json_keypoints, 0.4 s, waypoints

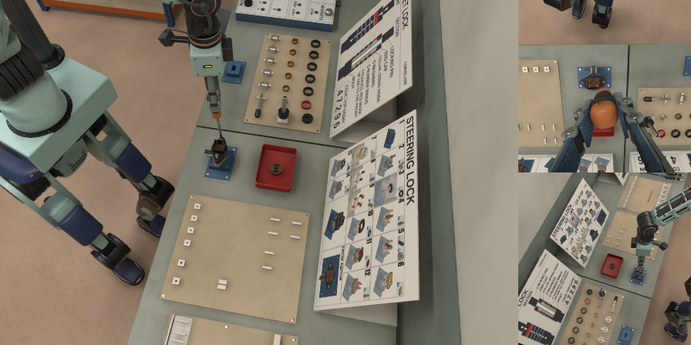R 371 227 1045, 0 1 -100, -57 82 1, 31. Base. Camera 762 -244 1768, -24 42 -87, 87 50 0
{"arm": {"points": [372.0, 226.1, 1164.9, 385.9, 206.1, 1044.7, 357.1, 248.1, 1045.1]}, "base": [0.0, 0.0, 0.000]}

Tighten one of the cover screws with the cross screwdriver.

{"arm": {"points": [374.0, 228.1, 1162.9, 366.3, 208.5, 1042.9, 380.1, 247.7, 1042.9]}, "base": [0.0, 0.2, 0.000]}
